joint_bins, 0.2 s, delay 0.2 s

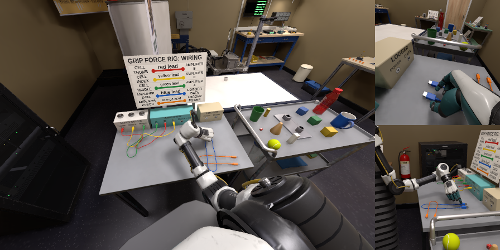R joints 15 5 86 -41 -95 122, 463 -405 31, 41 -23 -88, -49 -87 0, 15, tips 15 26 125, 15 69 126, 6 43 74, -10 40 66, -21 39 59. Torso joints 396. Base. Camera 68 -44 650, 61 -35 -71, -50 -87 0

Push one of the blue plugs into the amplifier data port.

128 128 125 128 130 129 42 128 128 128 128 128 128 128 128 128 128 128 128 128 128 128 128 128 128 128
